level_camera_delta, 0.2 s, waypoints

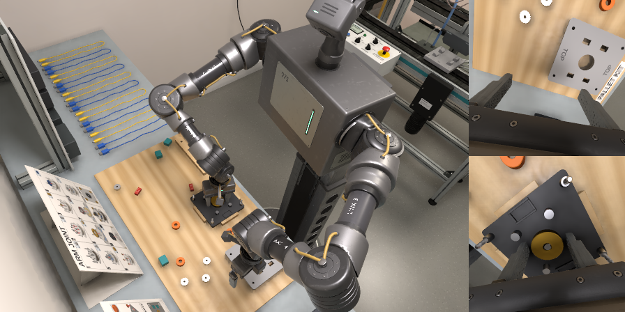R 18 1208 732, 0 100 0, -96 0 -28, 62. L 113 1095 422, 0 100 0, 73 0 69, 110. Base. Camera 1250, 5 79 62, 100 -7 0

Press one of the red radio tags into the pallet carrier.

R500489500500500500500 L500500500 B500500500
